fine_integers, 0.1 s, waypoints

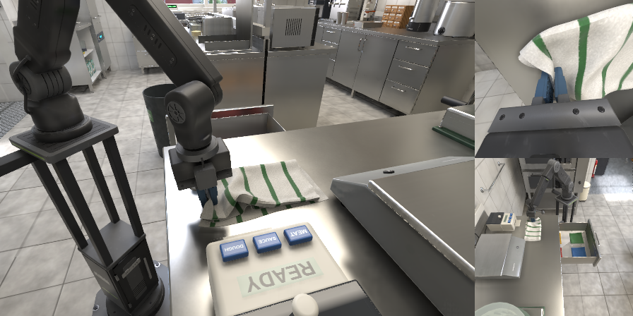R 468 -7 895, 6 6 -100, 67 74 9, 8. Camera 689 -283 1211, -41 73 -55, 87 49 0
46754,-702,89475,11132,28997,1235,792

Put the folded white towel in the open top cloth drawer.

46987,-335,90977,11222,29048,1148,436
